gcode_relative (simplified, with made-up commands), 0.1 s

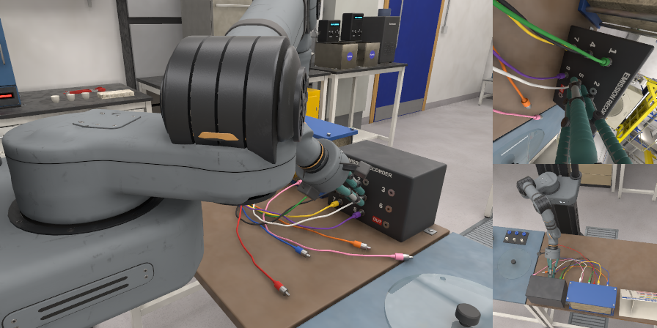R 649 108 83, 76 0 -65, 33 86 38, 16. Base. Camera -1 -369 473, 53 76 -37, 82 -57 0

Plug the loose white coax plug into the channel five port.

G91 G1 X0.0 Y0.0 Z0.0 A0.0 B0.0 C0.0 S0.5
